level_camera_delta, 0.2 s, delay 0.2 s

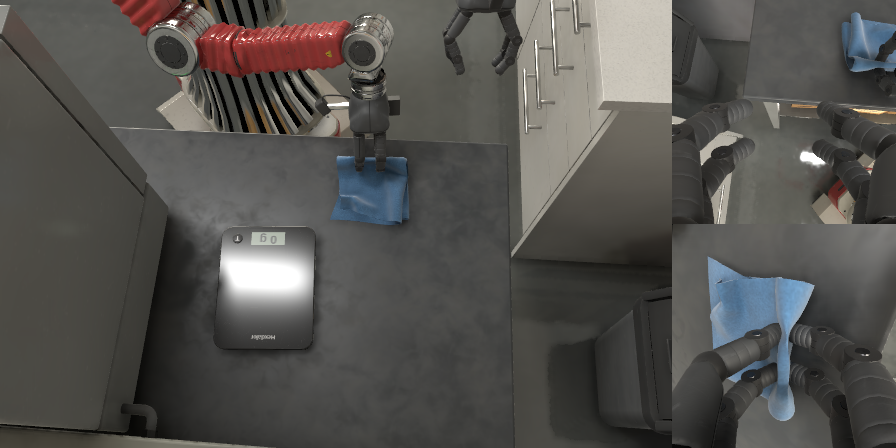R 10 1011 493, 0 89 -45, -3 45 89, 0, tips 19 -6 146, 18 9 146, -18 6 146, -18 -9 147. L 198 890 618, -2 81 -59, -100 0 2, 50, tips 18 33 147, 18 -33 147, -18 -33 147, -18 33 147. Camera 1040, -5 94 35, 100 5 0

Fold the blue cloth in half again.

R500500500500500500532t499483500i500514500m500518500r500484500 L500500500500500500499t500500499i500500500m500500499r500501500
